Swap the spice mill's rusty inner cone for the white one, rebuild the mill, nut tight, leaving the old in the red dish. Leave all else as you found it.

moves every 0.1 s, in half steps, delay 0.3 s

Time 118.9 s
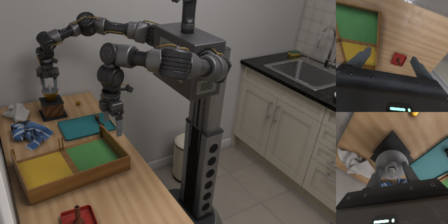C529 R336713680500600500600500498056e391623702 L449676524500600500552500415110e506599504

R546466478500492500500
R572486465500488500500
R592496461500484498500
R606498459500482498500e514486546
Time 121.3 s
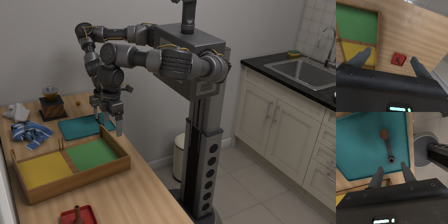C529 R414739649500600501587499549048e390637694 L449676524500600500552500415110e506600504

R500498500
hold
R500506500
R500520500
R498534500
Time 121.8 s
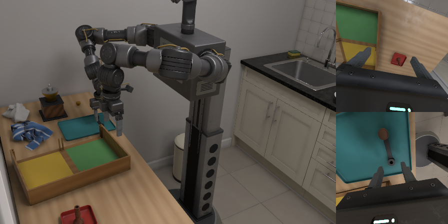C529 R414741649500600500587500549048e390639694 L449676524500600500552500415110e506600504

R496542500
R498542502
R500534502
R500522502
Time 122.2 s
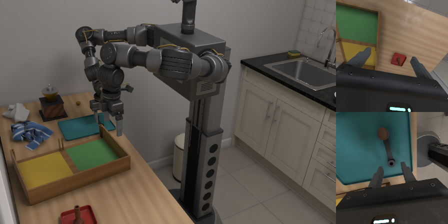C529 R413745648500600500587500549048e390641694 L449676524500600500552500415110e506600504

hold
hold
hold
R500500500500500500460
